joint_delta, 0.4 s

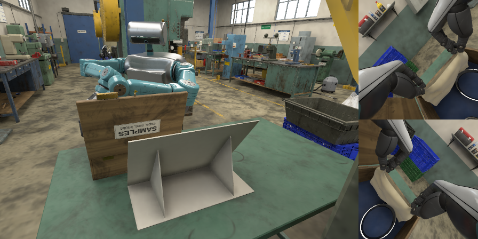R joints 103 -6 -92 73 58 -94 98, 557 65 152, 1 1 -100, 94 -35 0, 0, tips 15 38 125, 23 49 125, 4 47 125. L joints 89 36 -70 73 84 -65 -9, 639 181 152, 0 0 -100, -73 68 0, 0, tips 14 -40 125, 23 -48 125, 2 -49 125. Torso joints 281. Base. Camera 1024 780 502, -79 -48 -38, -52 85 2

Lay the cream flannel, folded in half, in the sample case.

R486485497515495488529500t503526489i496482491m500494497 L478539502555495511514501t504474489i496516493m503508495
